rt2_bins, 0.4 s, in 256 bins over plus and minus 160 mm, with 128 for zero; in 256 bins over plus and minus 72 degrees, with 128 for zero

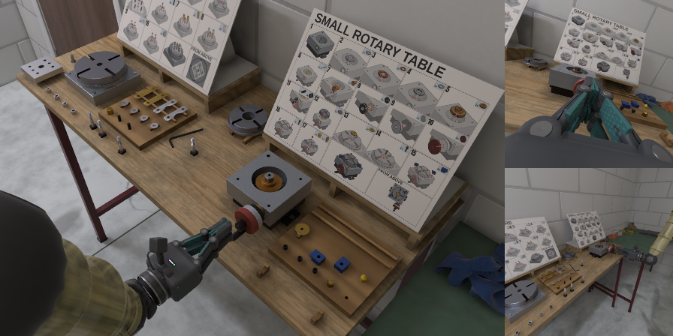R 542 -565 942, 100 -7 0, -7 -100 0, 0. Base. Camera 181 -946 1650, 53 45 -71, 65 -76 0

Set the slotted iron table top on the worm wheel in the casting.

0 129 132 135 127 136 128 170 128 128 128
